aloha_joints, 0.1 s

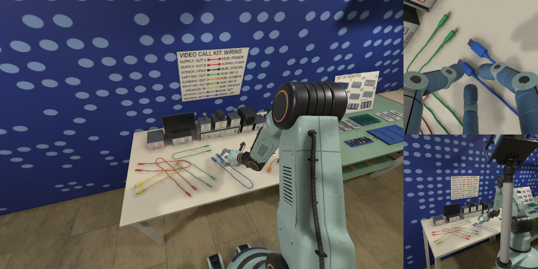R joints 20 35 127 -53 -41 -166, 498 -59 65, 66 29 -69, -64 -28 -72, 20, tips 0 -18 147, 16 9 147, -16 9 147. Torso joints 277. Base. Head -14 44. Camera 52 190 731, 70 -17 -69, -24 -97 0
[0.346, 0.614, 2.218, -0.924, -0.716, -2.900, 0.14, 0.000, -0.018, 0.147, 0.016, 0.009, 0.147, -0.016, 0.009, 0.147, 0.277, 0.000, 0.000, 0.000, -0.244, 0.767]

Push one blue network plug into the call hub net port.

[0.344, 0.628, 2.196, -0.934, -0.711, -2.890, 0.14, 0.000, -0.018, 0.147, 0.016, 0.009, 0.147, -0.016, 0.009, 0.147, 0.277, 0.000, 0.000, 0.000, -0.244, 0.767]
